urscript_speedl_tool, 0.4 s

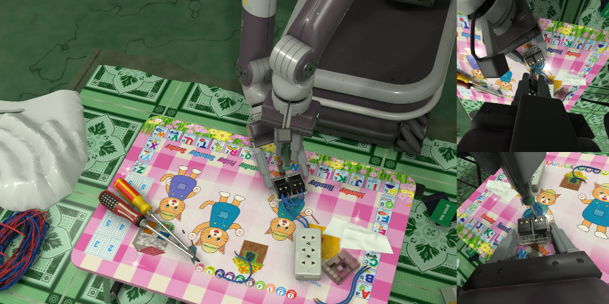R 39 1153 844, 23 65 -73, -95 1 -30, 67. L 43 1038 822, -5 100 -5, 93 2 -37, 19. Camera 1429, -5 78 62, 100 7 0

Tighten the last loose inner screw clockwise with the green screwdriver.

speedl(in_tool([0.000, 0.000, 0.000, 0.00, 0.00, 0.00]), a=5) # right
rq_move(107) # right
speedl(in_tool([0.002, 0.000, -0.004, -0.01, -0.01, -2.06]), a=5) # left
rq_move(254) # left
